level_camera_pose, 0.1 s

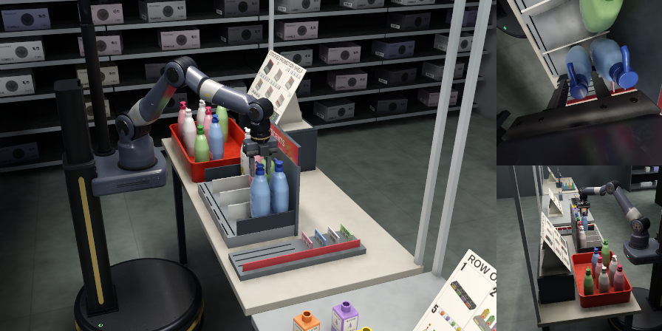R 35 771 1584, 0 100 0, 95 0 32, 45. Base. Camera 1799, 0 43 90, 100 1 0
R509693646500600500595500532045 B500500500

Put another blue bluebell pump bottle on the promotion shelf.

R509693646500600500595500532050
